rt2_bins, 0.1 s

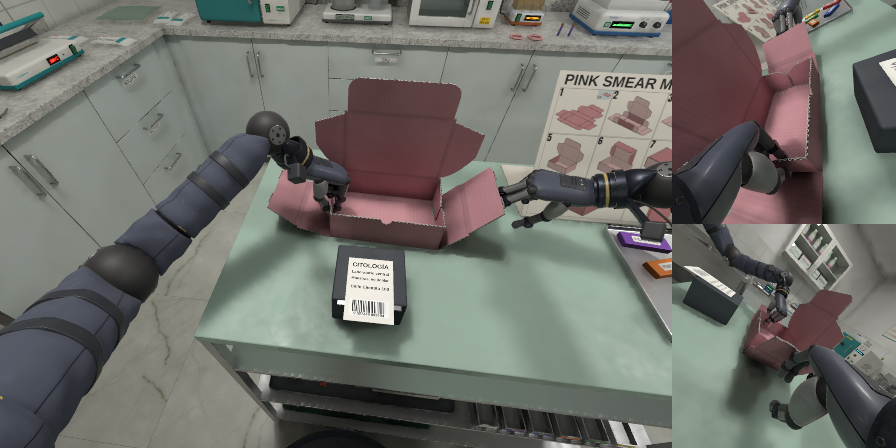R 535 -346 936, 16 39 -91, 35 84 42, 34, tips 15 23 124, 23 71 125, 6 71 125, -10 40 66, -21 39 59. L 583 7 905, -10 -4 -99, -37 93 1, 0, tips 11 -39 123, 17 -48 124, 6 -45 63, -10 -43 55, -22 -42 51. Base. Head 0 49. Camera 124 0 1382, 66 0 -75, 0 -100 0

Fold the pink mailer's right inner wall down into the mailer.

0 128 130 129 128 128 129 165 128 128 128 128 128 128 128 128 128 128 128 128 128 128 128 128 128 128 128 128 128 255 128 128 128 128 128 128 128 128 128 128 128 128 128 128 128 128 128 128 128 128
